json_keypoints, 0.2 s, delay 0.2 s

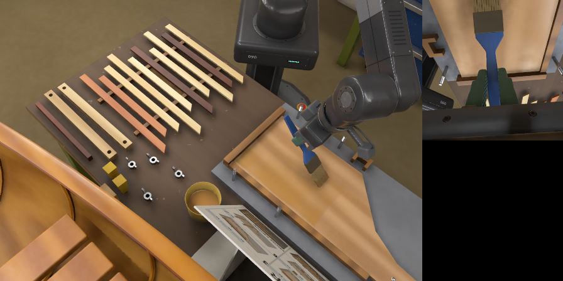R 561 51 127, -20 -27 -94, 80 -60 0, 15. Base. Camera 1040 -97 846, -52 -6 -85, -14 99 2
{"arm": {"points": [584.8, 83.5, 240.5, 546.7, 61.8, 127.5, 574.5, 41.1, 127.4]}, "base": [0.0, 0.0, 0.000]}

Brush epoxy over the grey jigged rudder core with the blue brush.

{"arm": {"points": [541.5, 24.6, 239.1, 508.9, -1.9, 126.2, 525.0, -13.8, 126.2]}, "base": [-0.2, -0.1, 0.000]}
